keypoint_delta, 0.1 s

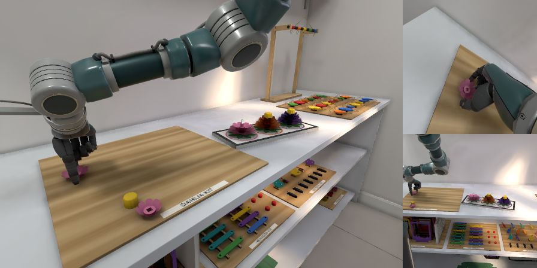R -292 238 416, 0 100 0, -49 0 87, 37, tips 15 11 125, 15 82 125, 6 43 74, -10 40 66, -21 39 60. Base. Camera 261, -1 35 94, 100 2 0

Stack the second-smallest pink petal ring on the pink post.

R500500500496500506504500494t500505500i500495500m500500500r499500500l500500500 B500500500
